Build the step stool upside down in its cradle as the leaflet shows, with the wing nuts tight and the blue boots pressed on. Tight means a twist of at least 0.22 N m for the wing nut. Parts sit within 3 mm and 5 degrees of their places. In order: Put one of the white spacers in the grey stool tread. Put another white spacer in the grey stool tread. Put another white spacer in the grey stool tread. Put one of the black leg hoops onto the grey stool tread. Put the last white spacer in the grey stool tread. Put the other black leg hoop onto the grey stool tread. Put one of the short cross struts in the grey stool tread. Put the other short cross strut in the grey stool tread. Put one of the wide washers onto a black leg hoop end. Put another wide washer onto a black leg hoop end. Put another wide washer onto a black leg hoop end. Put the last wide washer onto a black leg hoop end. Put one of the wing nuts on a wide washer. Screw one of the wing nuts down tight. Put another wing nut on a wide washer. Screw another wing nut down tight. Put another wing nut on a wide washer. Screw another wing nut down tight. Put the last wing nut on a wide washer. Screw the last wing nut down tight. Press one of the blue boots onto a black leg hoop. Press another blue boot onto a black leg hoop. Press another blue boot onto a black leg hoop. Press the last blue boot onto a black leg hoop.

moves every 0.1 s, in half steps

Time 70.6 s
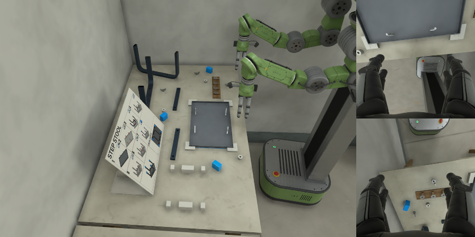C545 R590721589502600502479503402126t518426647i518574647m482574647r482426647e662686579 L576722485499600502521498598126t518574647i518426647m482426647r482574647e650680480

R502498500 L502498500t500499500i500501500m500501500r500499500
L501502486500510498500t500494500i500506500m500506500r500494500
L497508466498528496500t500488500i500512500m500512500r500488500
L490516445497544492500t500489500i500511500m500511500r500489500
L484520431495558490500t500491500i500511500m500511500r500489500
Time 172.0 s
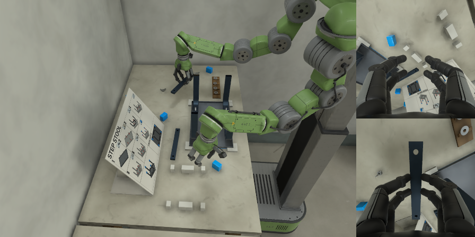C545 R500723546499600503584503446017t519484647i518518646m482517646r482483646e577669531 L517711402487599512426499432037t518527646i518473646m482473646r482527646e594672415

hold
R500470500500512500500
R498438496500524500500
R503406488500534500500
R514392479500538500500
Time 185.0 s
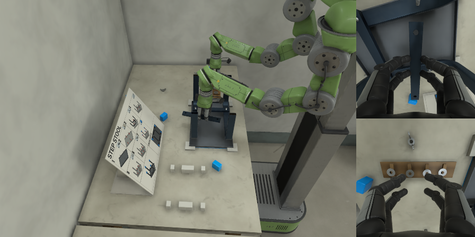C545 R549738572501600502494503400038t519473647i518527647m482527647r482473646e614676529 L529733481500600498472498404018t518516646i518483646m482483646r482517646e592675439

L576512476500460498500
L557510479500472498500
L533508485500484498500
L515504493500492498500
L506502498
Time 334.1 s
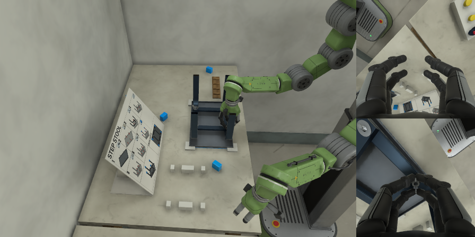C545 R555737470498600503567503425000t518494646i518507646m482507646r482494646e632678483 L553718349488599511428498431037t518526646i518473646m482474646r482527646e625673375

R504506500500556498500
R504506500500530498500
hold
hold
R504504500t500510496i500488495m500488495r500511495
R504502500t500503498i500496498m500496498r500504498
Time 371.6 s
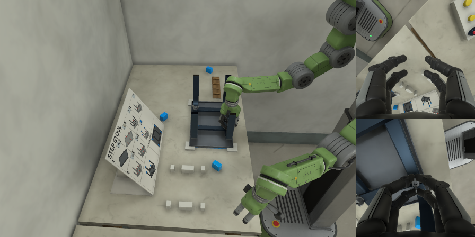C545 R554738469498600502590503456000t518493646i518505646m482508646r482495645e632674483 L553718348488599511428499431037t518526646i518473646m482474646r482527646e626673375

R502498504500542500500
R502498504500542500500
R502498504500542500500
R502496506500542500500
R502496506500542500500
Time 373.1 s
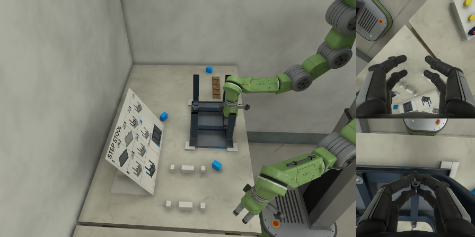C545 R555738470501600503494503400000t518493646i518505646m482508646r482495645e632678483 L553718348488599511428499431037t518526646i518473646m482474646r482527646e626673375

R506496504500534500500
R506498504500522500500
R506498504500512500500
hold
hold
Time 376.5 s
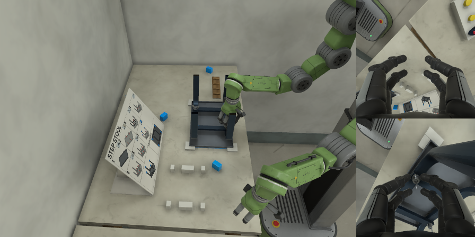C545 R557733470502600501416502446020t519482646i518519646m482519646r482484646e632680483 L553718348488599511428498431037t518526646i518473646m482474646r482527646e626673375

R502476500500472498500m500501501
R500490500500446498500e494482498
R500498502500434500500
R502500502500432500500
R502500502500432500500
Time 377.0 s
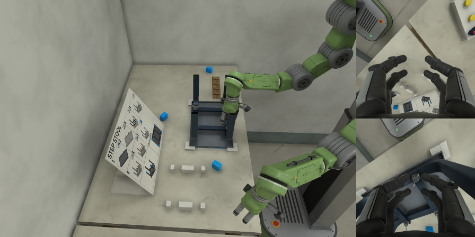C545 R557731470502600502447503415022t519481646i518519647m482520647r482482646e632677483 L553718348488599511428498431037t518526646i518473646m482474646r482527646e626673375

R500498500500432500500
R500498500500432500500
R502500502500432500500
R504500502500434500500
R502498502500432500500
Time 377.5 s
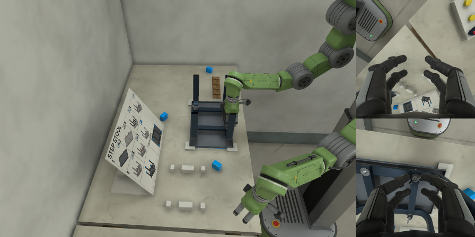C545 R556731470501600503513503401022t519481646i518519647m482520647r482482646e632675483 L553718348488599511428498431037t518526646i518473646m482474646r482527646e626673375

R502498502500432500500
R502498502498432500500
R504500502498432500500
R504498502500432500500
R502500502500432500500
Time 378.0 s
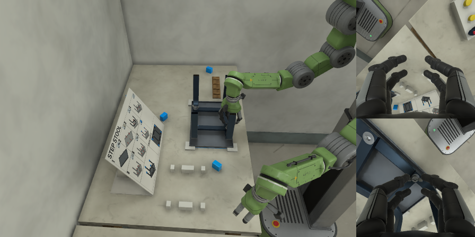C545 R555731469499600503569502428022t519481646i518519647m482520647r482482646e632673483 L553718348488599511428498431037t518526646i518473646m482474646r482527646e626673375

R500498500500432500500e498484500
R502498500500432500500
R504498500500432502500
R502500502500432502500
R502498502500432500500
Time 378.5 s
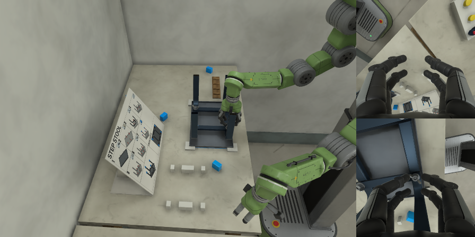C545 R555731468497600502598503483022t519481646i518519647m482520647r482482646e632671483 L553718348488599511428498431037t518526646i518473646m482474646r482527646e626673375

R502498502500434500500
R502498502500434500500
R500498502500432500500
R502498502500432500500
R502498502500432500500
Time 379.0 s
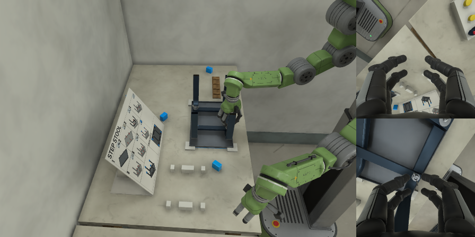C545 R555731468497600500590502543022t519481646i518519647m482520647r482482646e632669483 L553718348488599511428498431037t518526646i518473646m482474646r482527646e626673375

R502500502500436500500
R502500502498460500500
hold
R502498502500498500500
hold
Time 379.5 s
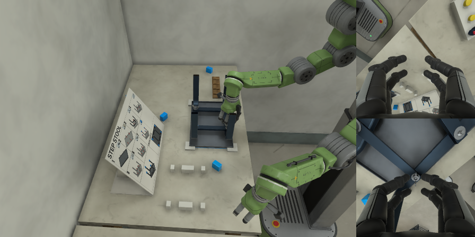C545 R555731468498600499577502564022t519481646i518519647m482520647r482482646e632668483 L553718348488599511428498431037t518526646i518473646m482474646r482527646e626673375

hold
R502508504500508502500
R502518504500514502500
R502524504500510500500
R500522502
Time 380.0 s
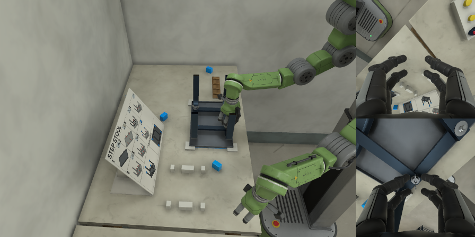C545 R555735468497600499581502559022t519481646i518519647m482520647r482482646e632669483 L553718348488599511428498431037t518526646i518473646m482474646r482527646e626673375

R500516502
R500510502
R502504502
hold
hold
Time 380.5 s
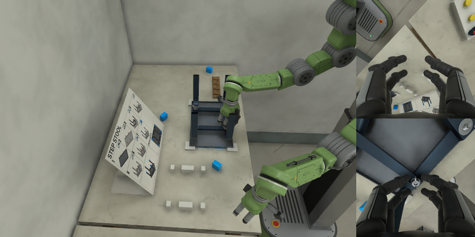C545 R555737468497600499581502559022t519481646i518519647m482520647r482482646e632670483 L553718348488599511428498431037t518526646i518473646m482474646r482527646e626673375

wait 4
R504498500
hold
hold
hold
R502500502t500504500i500495500m500495500r500505500
R502502502500502500500
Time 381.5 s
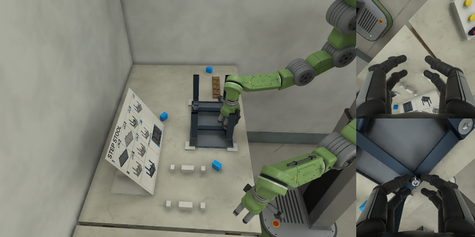C545 R555737468497600499581503559020t519482646i518518647m482519647r482482646e632670483 L553718348488599511428498431037t518526646i518473646m482474646r482527646e626673375

Rt500504500i500495500m500495500r500505500
R504500502500502500500t500504500i500495500m500495500r500505500
Rt500504500i500495500m500495500r500505500
R504500502500502500500t500504500i500495500m500495500r500505500
R502500502500504500500t500504500i500495500m500495500r500505500
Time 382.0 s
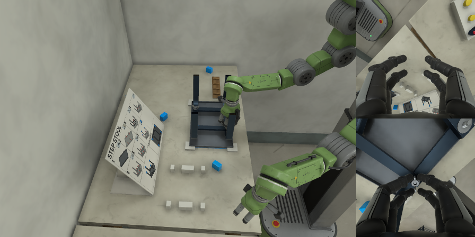C545 R555738468497600500582502557006t519489646i518511647m482511647r482490647e632670483 L553718348488599511428498431037t518526646i518473646m482474646r482527646e626673375

R502500502500508500500t500504500i500495500m500495500r500505500
R502500502500516500500t500499500i500495500m500495500r500500499
R504502502500528500500t500509496i500487493m500485493r500514493
R504502502500552500500t500520489i500474483m500472482r500527483
R502500500500574502500t500527483i500467475m500464473r500537474
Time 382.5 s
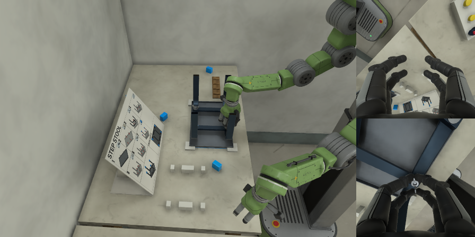C545 R555738468498600500593502537000t519491646i518504645m482506646r482493646e632671483 L553718348488599511428498431037t518526646i518473646m482474646r482527646e626673375

R502498500500584502500i500469478m500466475r500536475
R502496502500586500500t500525485
R502496502498586500500e496500500
R504496502500584500500r500535476
R504496502500584500500
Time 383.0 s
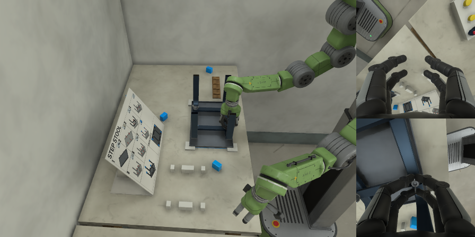C545 R555738469498600502592503461000t518492645i518504645m482506646r482493645e632673483 L553718348488599511428498431037t518526646i518473646m482474646r482527646e626673375

R504496502500586500500
R504496502500586500500
R504498502500586500500
R506498502500586500500
R506496502500582500500
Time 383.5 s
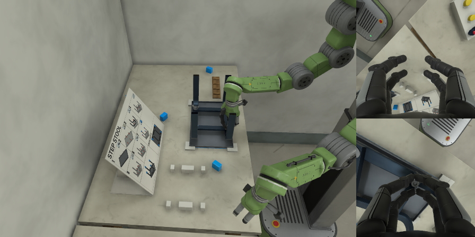C545 R555738470500600503544503410000t518492645i518504645m482506646r482494645e632676483 L553718348488599511428498431037t518526646i518473646m482474646r482527646e626673375

R506498502500568500500
R506498502500552500500
R506496502500546500500
R506496502500544500500
R506496502500542500500
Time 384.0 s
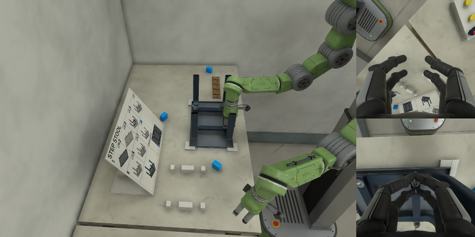C545 R556738470501600503488503401000t518492645i518504645m482507646r482495645e632677483 L553718348488599511428498431037t518526646i518473646m482474646r482527646e626673375

R506496502500540500500m500464474r500533477
R506496502500532500500
R506496502498522500500
R506496502498516500500
R506496500500516500500
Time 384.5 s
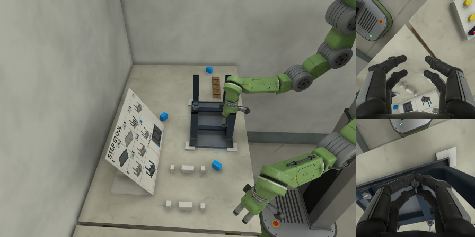C545 R556738470502600502463502407000t518492645i518504645m482507646r482495645e632678483 L553718348488599511428499431037t518526646i518473646m482474646r482527646e626673375

R506496500500516500500
R506496500500516500500
R506496500500514500500
R506496500500514500500
R506496500500516500500
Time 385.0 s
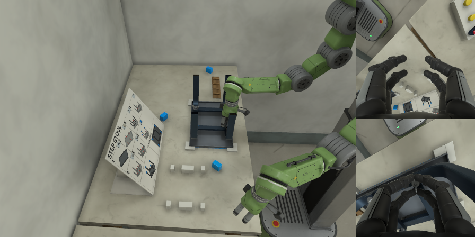C545 R556738470502600502452503413000t518492645i518504645m482508646r482495645e632678483 L553718348488599511428498431037t518526646i518473646m482474646r482527646e626673375

R506496500500516500500
R506498500500516500500i500470479r500532478
R504498502500500500500
hold
hold
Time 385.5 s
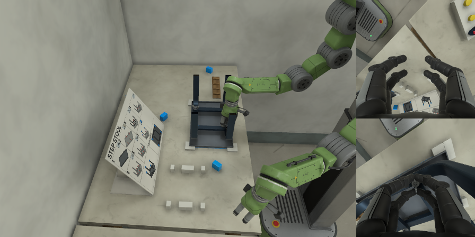C545 R556738470502600502447503415000t518492645i518504645m482507646r482495645e632678483 L553718348488599511428498431037t518526646i518473646m482474646r482527646e626673375

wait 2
Ri500471481m500464475r500531480
R504496502t500512494i500485492m500481490r500516492
Rt500499500i500499500m500499500r500501500
R504496502i500501500m500501500r500499500
R504492502t500499500i500501500m500501500r500499500
R504476502t500499499i500501499m500501499r500499499
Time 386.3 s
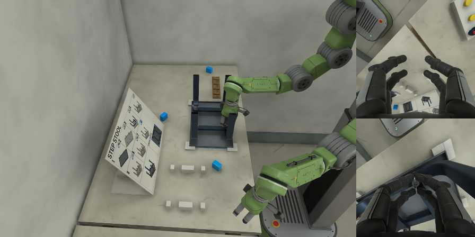C545 R556738470502600502447503415001t518490646i518507646m482510647r482493646e632678483 L553718348488599511428498431037t518526646i518473646m482474646r482527646e626673375

R504456506t500497499i500502499m500502499r500497499
R512442521498498498500t500494500i500509500m500506499r500492500
R523436538496494494500t500495501i500509501m500506500r500491501
R535436561495490490500i500507501
R545440581495488488500
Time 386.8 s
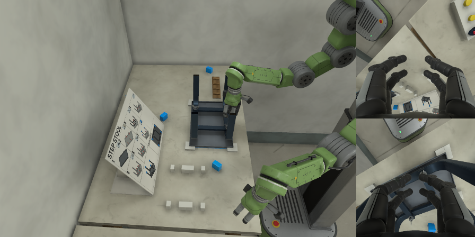C545 R561723477505600500450502413015t518484646i518515646m482516646r482485646e634674486 L553718348488599511428499431037t518526646i518473646m482474646r482527646e626673375

R549448592493488487500t500499501
R550452596493486485500e512442525
R548456597495484484500
R546460595497480484500
R546476601497474486500
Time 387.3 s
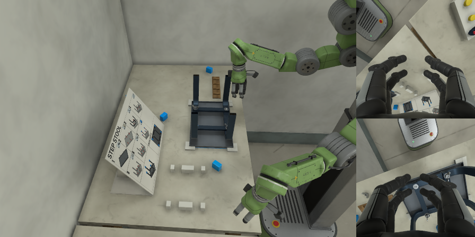C545 R573711502517598495463502407017t518483647i518516646m482517646r482484646e639661492 L553718349488599511428498431037t518526646i518473646m482474646r482527646e625673375

R549492606499468490500e506476522
R545508607502462496500e510496519
R536520603502460500500e507508517
R522534605502464504500
R508546606503468508500
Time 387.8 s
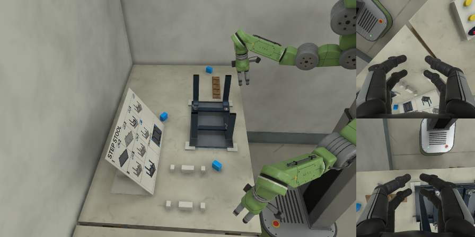C545 R582712526520598499491501400017t518483647i518516646m482517646r482484646e641660498 L553718348488599511428498431037t518526646i518473646m482474646r482527646e625673375

R494550603501474512500
R484554600501478514500
R478558600503480514500
R476562598501482514500
R476560596501484514500
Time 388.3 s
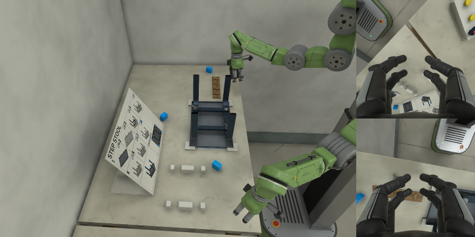C545 R577728555509600502513501401017t518483647i518516646m482517646r482484646e634667509 L553718349488599511428498431037t518526646i518473646m482474646r482527646e625673375

R477554590501486514500
R482544572501488512500
R486534551501492510500
R492520529503494508500
R497508512
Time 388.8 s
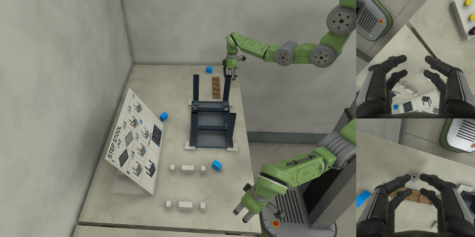C545 R572739572501600502522501402017t518483647i518516646m482517646r482484646e628668519 L553718349488599511428498431037t518526646i518473646m482474646r482527646e625673375

R498502504
hold
hold
R502498500
R502502500t500498500i500503501m500503501r500497501
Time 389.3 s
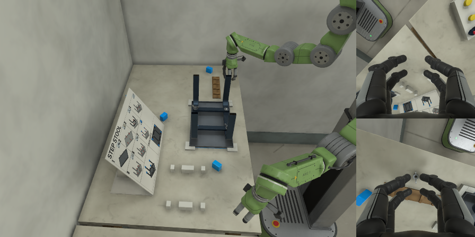C545 R572740573500600503523503403017t518483647i518516646m482517646r482484646e628668519 L553718349488599511428498431037t518526646i518473646m482474646r482527646e625673375

R500518498500502500500
R498536498i500502500m500502500r500498500
R500544498
R502540498
R506528498
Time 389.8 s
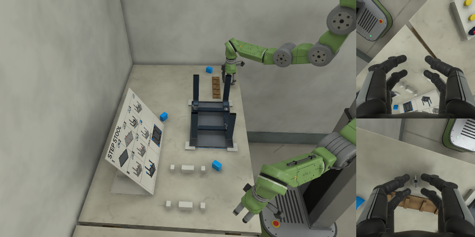C545 R571749572501600502522502402022t518481647i518519646m482519646r482481646e627670520 L553718349488599511428498431037t518526646i518473646m482474646r482527646e625673375

R506512498
hold
hold
hold
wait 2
R500500500
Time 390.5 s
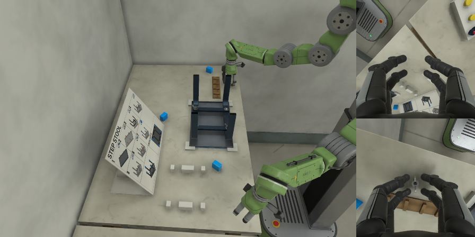C545 R572750572500600503522502402022t518481647i518519646m482519646r482481646e628671520 L553718349488599511428498431037t518526646i518473646m482474646r482527646e625673375

R500502500
R502504498
hold
hold
hold
Rt500505500i500497500m500496500r500503500
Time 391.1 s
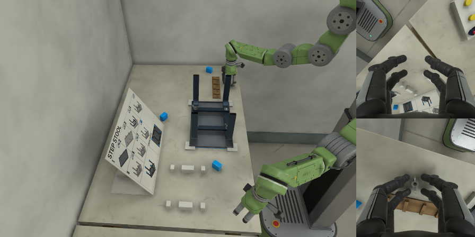C545 R572751572500600503522502402022t518481647i518519646m482519646r482481646e627671520 L553718349488599511428498431037t518526646i518473646m482474646r482527646e625673375

R500500502t500506500i500495500m500495500r500505500
Rt500506500
Rt500506500i500495500m500495500r500505500
R502496500t500506500i500495500m500495500r500505500
Rt500506500i500495500m500495500r500505500
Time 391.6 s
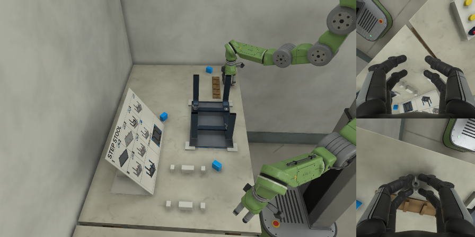C545 R571751572501600503522502402006t518491647i518512647m482512647r482488647e627671520 L553718349488599511428498431037t518526646i518473646m482474646r482527646e625673375

Rt500505500i500495500m500495500r500505500
Ri500495500m500495500r500505500
Rt500500499i500500499m500495500r500505500
Rt500504498i500495498m500496498r500504498
Rt500509496i500488495m500490495r500510495
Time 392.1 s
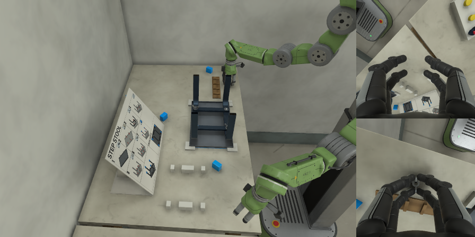C545 R571751572500600503522502402001t518493647i518510647m482508647r482492647e627671520 L553718349488599511428498431037t518526646i518473646m482474646r482527646e625673375

Rt500514494i500482492m500484491r500516491
Rt500514493i500481491m500483491r500517491
hold
R502494498
R502476496500502500500
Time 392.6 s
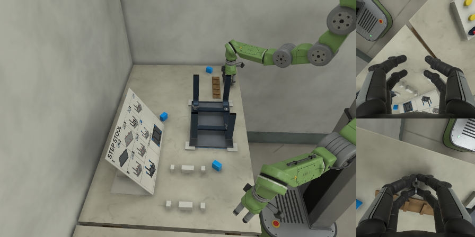C545 R571750572500600503522502402000t518495646i518509646m482507646r482493646e627671520 L553718349488599511428498431037t518526646i518473646m482474646r482527646e625673375

R499456490
R482440475500506498500
R463432459502510494500
R447434444501514492500
R441444436499516492500
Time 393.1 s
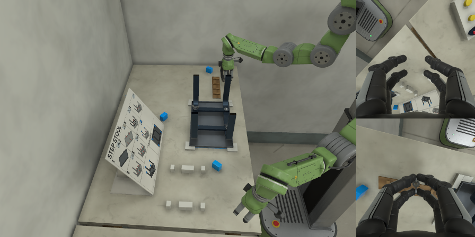C545 R564736565504600504515503401000t518495646i518509646m482507646r482493646e624667516 L553718349488599510428498431037t518526646i518473646m482474646r482527646e625673375

R437448435499516492500
R434448433499516492500
R438450427499514492500
R443454418499512492500
R453458409500510494500
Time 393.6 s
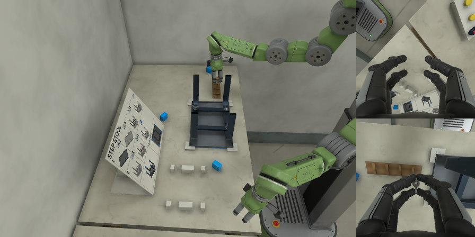C545 R548723546512599503501503400000t518495646i518509646m482507646r482493646e612659511 L553718349488599510428498431037t518526646i518473646m482474646r482527646e626673375

R462464403500508496500
R476476398498506500500
R488488397498504502500
R502508400498504504500
R514528405498502506500
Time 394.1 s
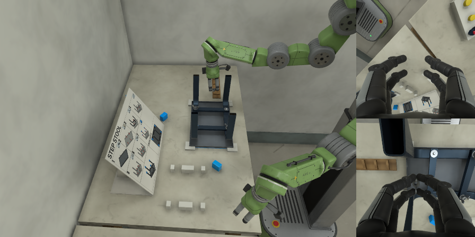C545 R542719519512599502496503400000t518495646i518509646m482507646r482493646e611660500 L553718348488599511428498431037t518526646i518473646m482474646r482527646e626673375

R530542423499502510500e553542464
R540546445499504514500
R546542470499506512500
R543532489499504510500
R528520498500502506500
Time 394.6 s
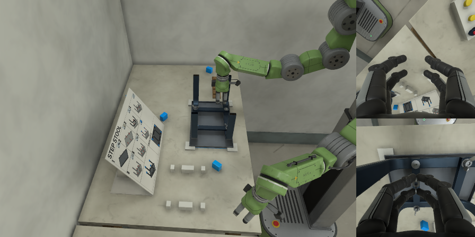C545 R551729506502600502492502400000t518495646i518509646m482507646r482493646e627671494 L553718348488599511428498431037t518526646i518473646m482474646r482527646e626673375

R516510501
hold
R502500502
hold
hold
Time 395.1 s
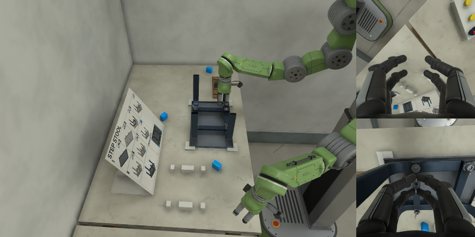C545 R552731506501600503492503400000t518495646i518509646m482507646r482493646e629673493 L553718348488599511428498431037t518526646i518473646m482474646r482527646e625673375

hold
hold
hold
R502500502t500512494i500481490
hold
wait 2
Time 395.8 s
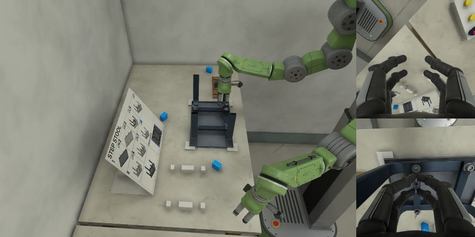C545 R552731506501600503492503400000t518495646i518509646m482507646r482493646e629673493 L553718348488599511428498431037t518526646i518473646m482474646r482527646e626673375

R506498502
R508500501
R510504501
R510504499
R512504499
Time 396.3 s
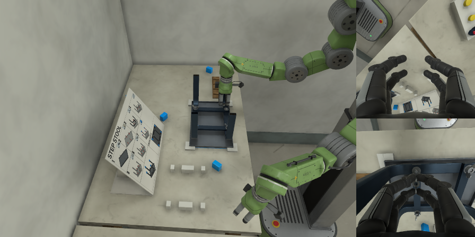C545 R554731506501600503492503400000t518495646i518509646m482507646r482493646e631673493 L553718348488599511428498431037t518526646i518473646m482474646r482527646e626673375

R512504497
R512506499
R512506499
R512506499
R512506499
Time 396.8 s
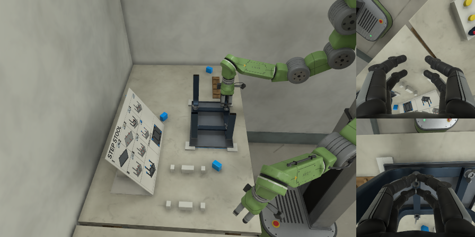C545 R557733505501600503492503400000t518495646i518509646m482507646r482493646e633674493 L553718348488599511428498431037t518526646i518473646m482474646r482527646e626673375

R512506499
R512506499
R508506499
R506506500
R504508502
